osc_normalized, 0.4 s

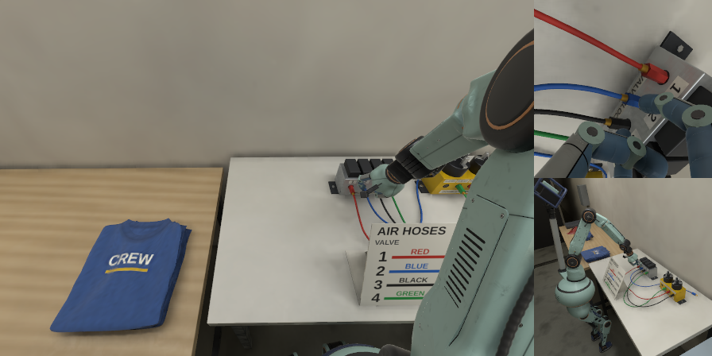R 432 -245 93, 37 -8 -93, 91 -19 38, 38, tips 0 28 102, 23 13 147, -23 13 147. Base. Camera 50 192 670, 66 -15 -74, -22 -98 0

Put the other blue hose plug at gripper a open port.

[-0.118, 0.024, 0.135, 0.000, 0.000, 0.000, 0.46, 0.000, 0.000, 0.000, 0.000, 0.000, 0.000, 0.000, 0.000, 0.000, 0.000, 0.000, 0.000]
